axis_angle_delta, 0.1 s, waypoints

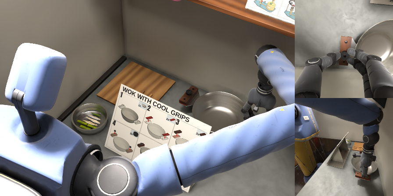R 811 -467 135, 0 0 -100, 13 99 0, 17, tips 0 -20 177, 15 19 178, -15 20 178. Base. Camera -450 -597 1549, 61 31 -73, 44 -90 -1

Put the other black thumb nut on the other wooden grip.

position: 0.0 0.0 -0.3; rotation: -0.39 0.54 -0.74 0.7; gripper: 0.3; thumb: 0.0 0.6 -0.2; index: 0.0 -0.4 -0.1; middle: 0.0 -0.5 -0.1
base: 0.0 0.0 0.0
